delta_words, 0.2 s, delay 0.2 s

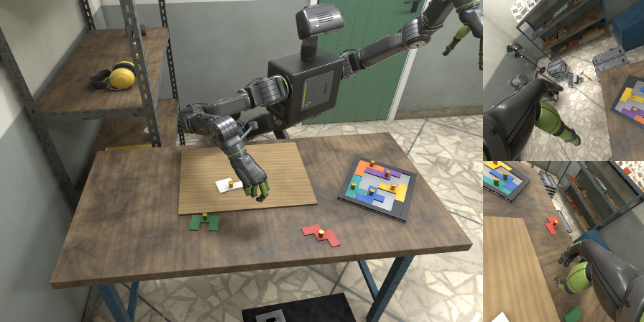R 37 747 732, 1 100 -1, 71 -2 -70, 29, tips 15 25 125, 24 68 126, 6 69 125, -10 40 66, -21 39 59. L 673 423 978, -1 100 0, -54 0 84, 96, tips 15 12 123, 21 -106 124, 4 -106 125, -13 -107 122, -28 -104 102. Base. Camera 1687, 0 64 76, 100 1 0

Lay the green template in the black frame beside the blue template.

R left 118 down 5 near 22 tipaway 1 ccw 20 tipleft 1 close 1t500500500i500500500m500500500r500500499l500500500 L right 0 tipaway 0 B500500500
